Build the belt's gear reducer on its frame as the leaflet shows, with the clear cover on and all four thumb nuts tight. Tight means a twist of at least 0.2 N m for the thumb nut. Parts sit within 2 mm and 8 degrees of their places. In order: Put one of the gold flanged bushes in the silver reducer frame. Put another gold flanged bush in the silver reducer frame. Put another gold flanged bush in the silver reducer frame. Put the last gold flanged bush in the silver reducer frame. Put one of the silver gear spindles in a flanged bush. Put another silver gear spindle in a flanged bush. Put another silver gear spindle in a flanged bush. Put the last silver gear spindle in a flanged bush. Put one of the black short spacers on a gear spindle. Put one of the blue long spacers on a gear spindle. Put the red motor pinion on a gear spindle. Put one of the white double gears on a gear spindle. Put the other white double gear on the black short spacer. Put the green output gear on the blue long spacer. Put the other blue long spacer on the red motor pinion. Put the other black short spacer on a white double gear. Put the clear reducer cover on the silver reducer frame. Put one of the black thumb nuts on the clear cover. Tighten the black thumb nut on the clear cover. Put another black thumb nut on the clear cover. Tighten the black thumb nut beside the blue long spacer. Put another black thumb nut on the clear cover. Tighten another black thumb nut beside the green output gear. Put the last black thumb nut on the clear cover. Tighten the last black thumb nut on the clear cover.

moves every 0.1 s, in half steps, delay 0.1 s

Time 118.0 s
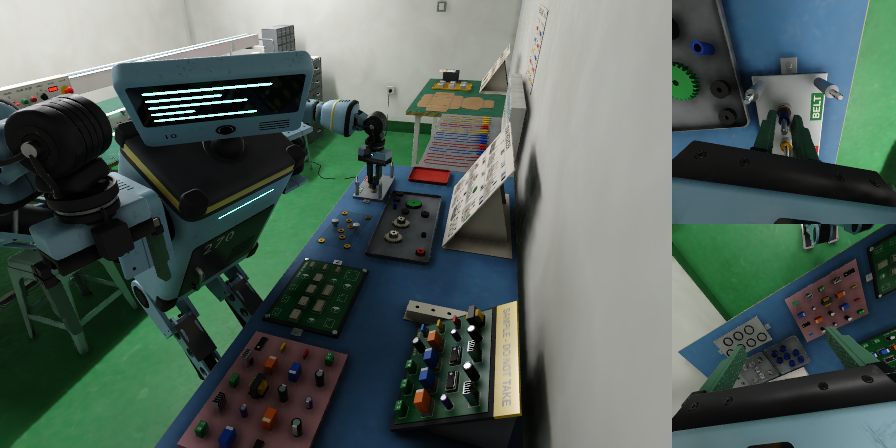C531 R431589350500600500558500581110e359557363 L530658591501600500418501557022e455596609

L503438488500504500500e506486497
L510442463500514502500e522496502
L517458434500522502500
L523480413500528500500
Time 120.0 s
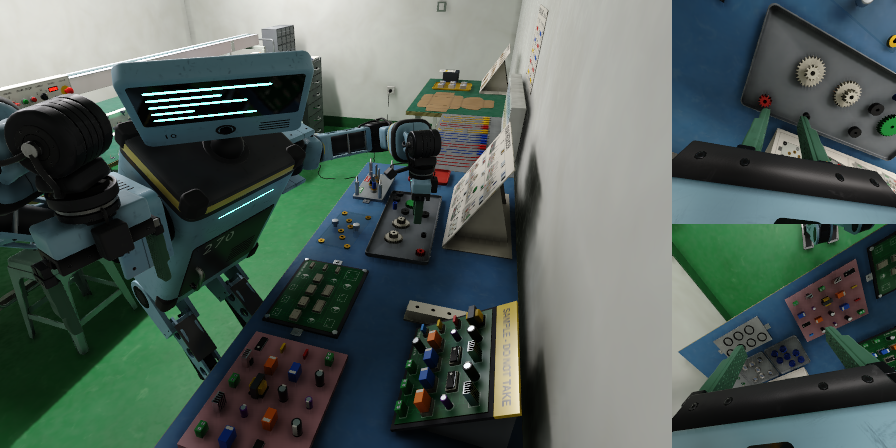C531 R431589350500600500558500581110e359557363 L555648499500600500515500599039e533612570

L507562467500508498500e512516477
L504556485e501520494
L502544496e498514500
L500526500e497504506
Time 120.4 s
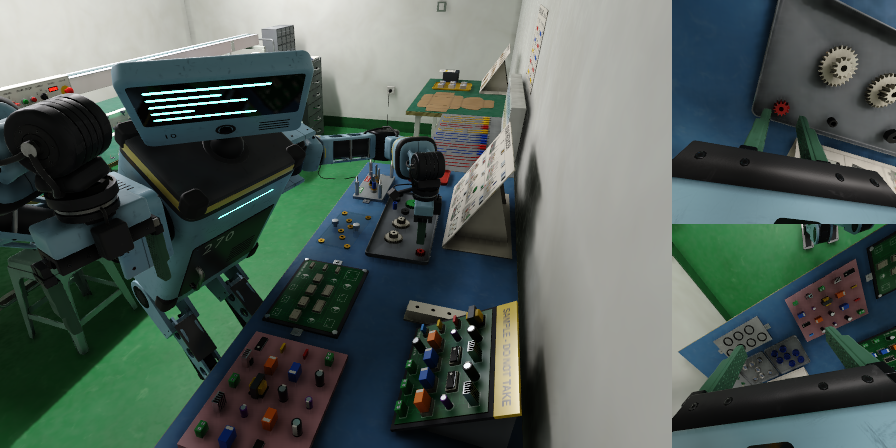C531 R431589350500600500558500581110e359557363 L556660494500600500519500598036e535615567

L500512500
hold
hold
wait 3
L500508500
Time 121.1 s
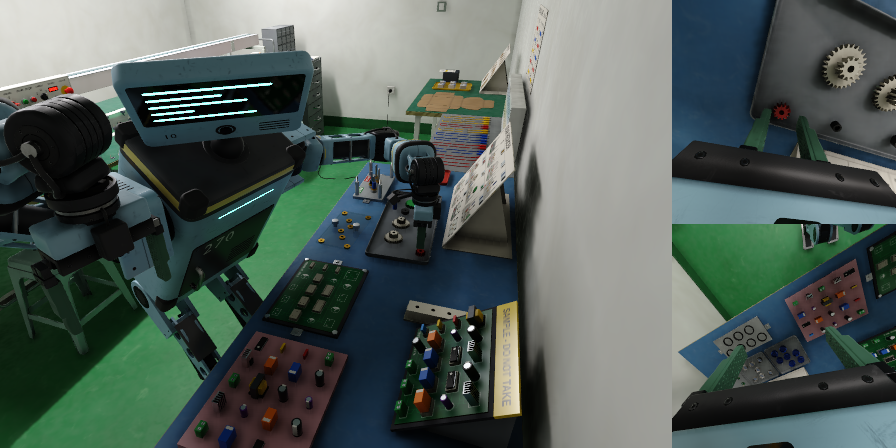C531 R431589350500600500558500581110e359557363 L556662494500600500519500598036e535615568

L502516500
L504526498
L504530496
L502528498
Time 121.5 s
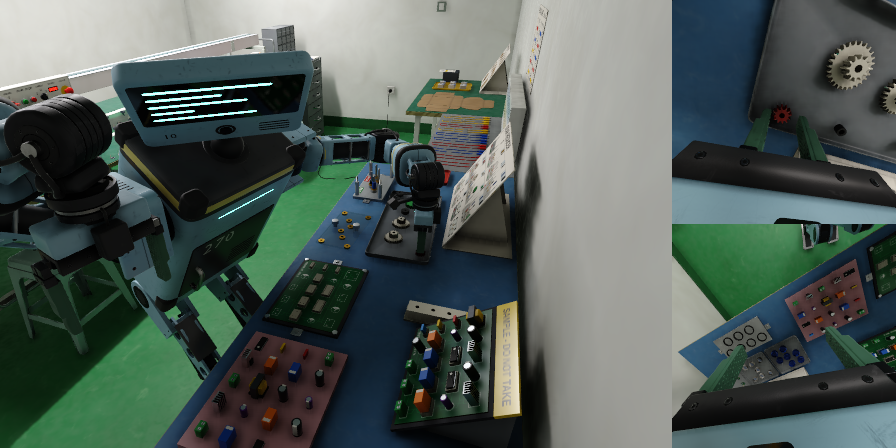C531 R431589350500600500558500581110e359557363 L556667494500600500519500598036e535617567

L500520500
hold
L500502500
L500500500500500500464
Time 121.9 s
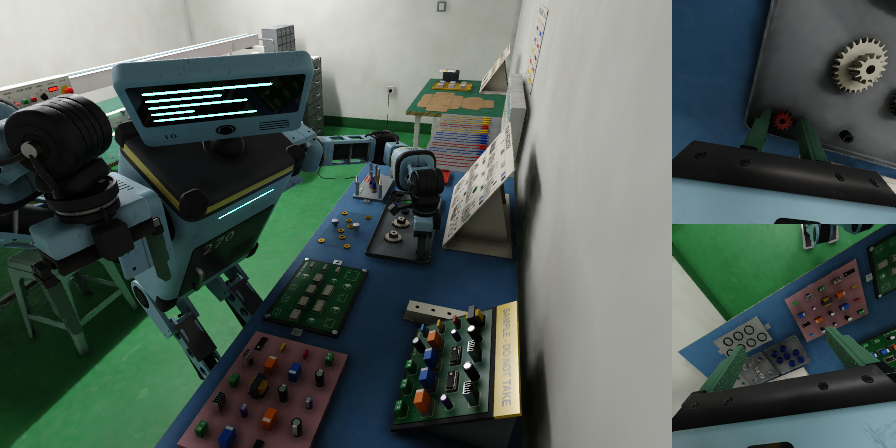C531 R431589350500600500558500581110e359557363 L556669494500600500519500598036e535618568

hold
hold
hold
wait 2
L500490500
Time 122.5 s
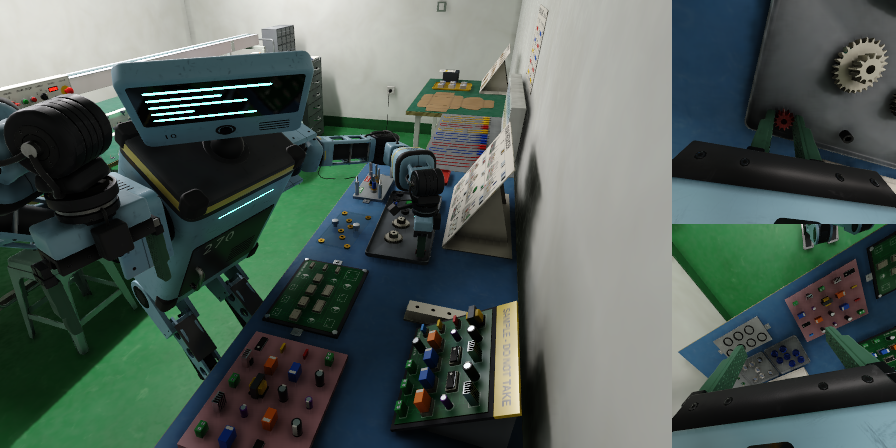C531 R431589350500600500558500581110e359557363 L556669494500600500519500598026e535618567

L500474500
L500450500
L498430504
L496418519500498502500
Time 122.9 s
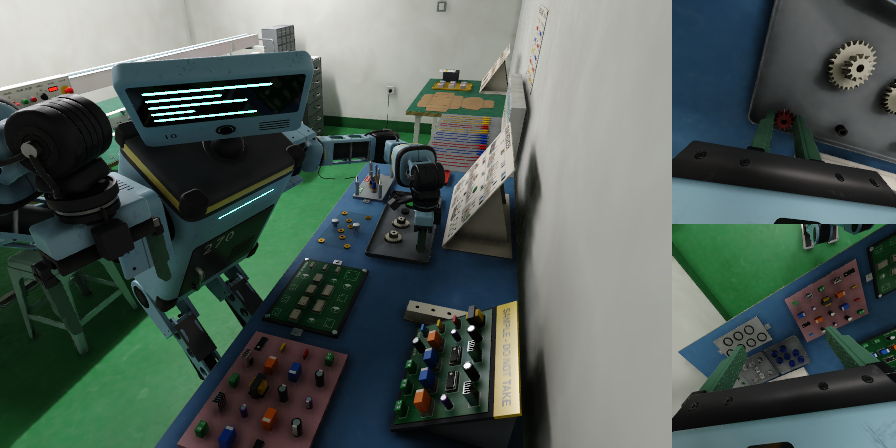C531 R431589350500600500558500581110e359557363 L556661494500600500519500598026e535615567

L494416539500492502500
L491438565500480500500
L487466584500468500500
L482488598500464502500
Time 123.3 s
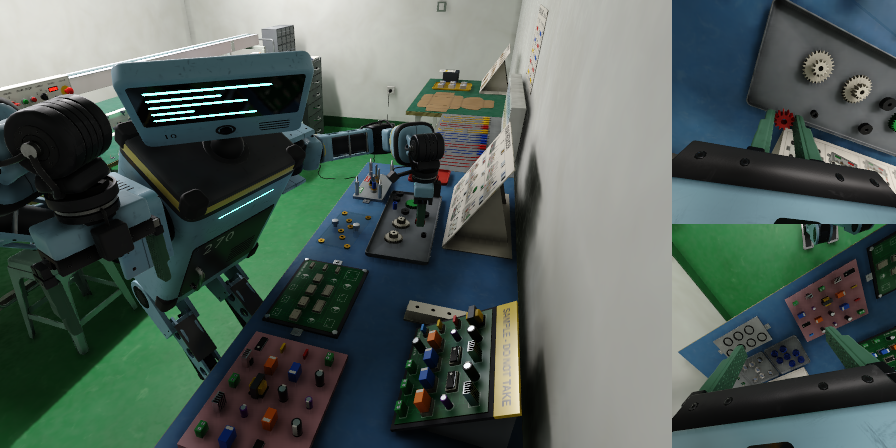C531 R431589350500600500558500581110e359557363 L555646505500600500508500600026e529609578

L481498605502466502500
L483500606502468500500
L483500606500468500500
L481500607500466500500e404470565
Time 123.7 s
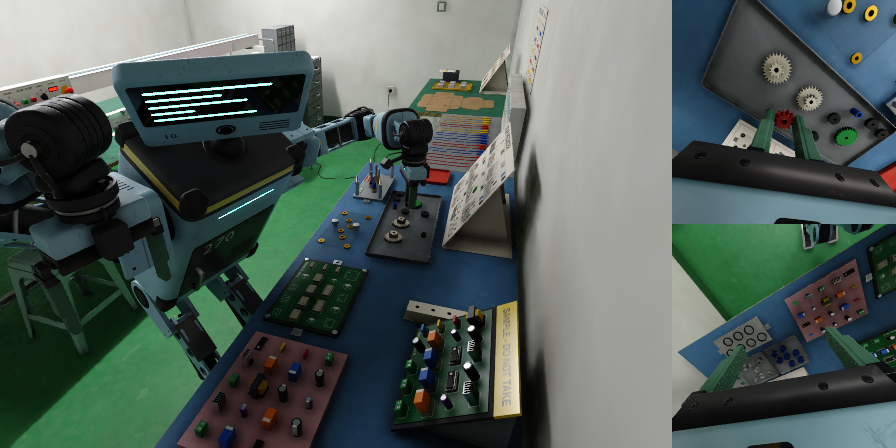C531 R431589350500600500558500581110e359557363 L551645527500600500482500598026e510602595

L481500605500464500500
L483500604500464500500
L483500606500464502500
L483500608500464500500e408480528
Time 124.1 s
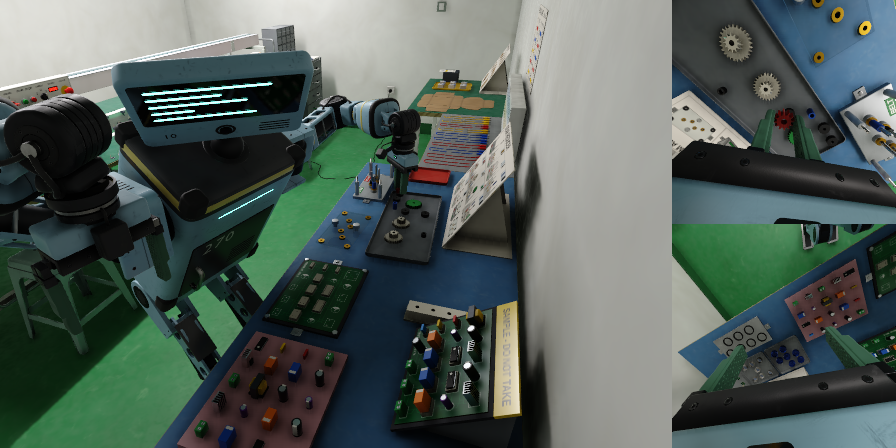C531 R431589350500600500558500581110e359557363 L546645551500600500456500590026e489596605

L481500609502464500500e416488521
L483498606502464500500e425490514
L483500604500464500500e431492509
L483500604500466500500
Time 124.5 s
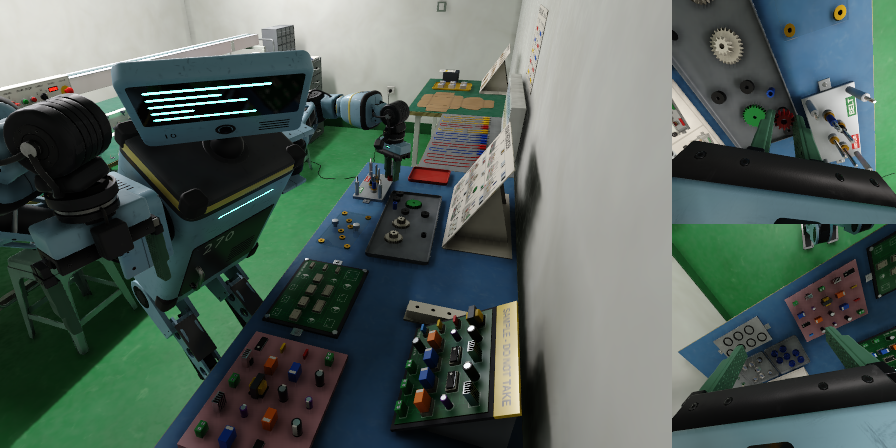C531 R431589350500600500558500581110e359557363 L542645574500600500433500575026e471594608

L483500606502466500500
L483500608502466500500
L483500606500466500500e464500500
L483500602500468500500e474506501
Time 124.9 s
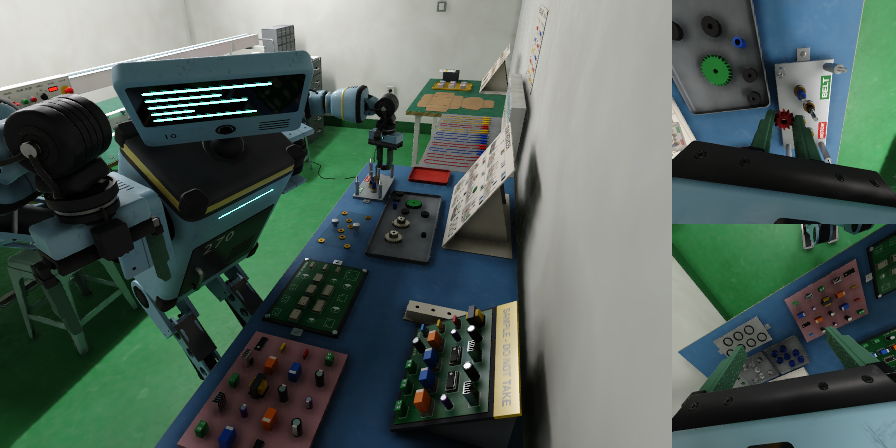C531 R431589350500600500558500581110e359557363 L538645598500600500416500555026e461592609

L484504594502470500500
L489512570502478500500
L492518541502486500500
L498516518
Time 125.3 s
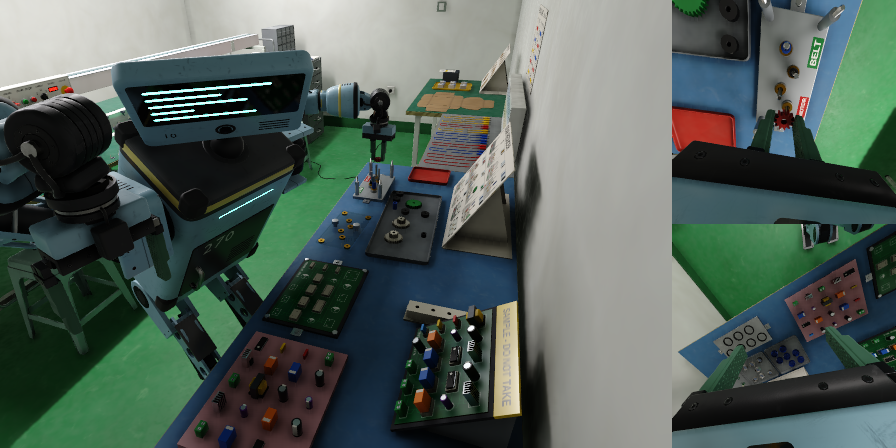C531 R431589350500600500558500581110e359557363 L534647616500600500407500537026e458593609

L501512506500498500500
hold
L500502500
hold
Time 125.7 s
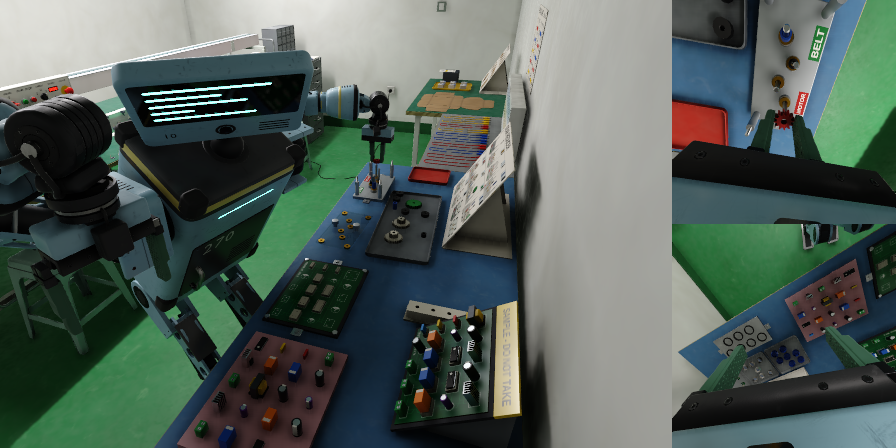C531 R431589350500600500558500581110e359557363 L534649617500600500407500536026e458593609

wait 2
L500502500
L498506500
L498510500
L498512502
L500512502
